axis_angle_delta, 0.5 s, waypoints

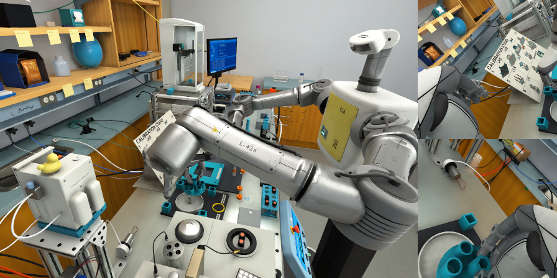R 673 47 122, -1 -1 -100, 95 32 -1, 12, tips 16 35 134, 26 66 135, 6 61 134, -11 60 131. L 726 336 351, 13 -23 -96, -50 83 -26, 104, tips 9 10 133, 25 -112 135, 6 -113 135, -11 -113 131. Base. Camera 577 830 731, 4 -89 -46, -100 -6 3

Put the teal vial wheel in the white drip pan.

right position: 1.7 3.7 -2.2; rotation: 0.49 -0.87 0.03 0.6; gripper: 0.0; thumb: -0.1 1.7 -0.6; index: -0.3 -1.4 -0.5; middle: 0.0 -0.4 -0.2; ring: 0.0 0.1 0.0
left position: 0.0 0.0 0.0; thumb: 0.0 0.0 0.0; index: 0.0 0.0 0.0; middle: 0.0 0.0 0.0
base: 0.0 0.0 0.0
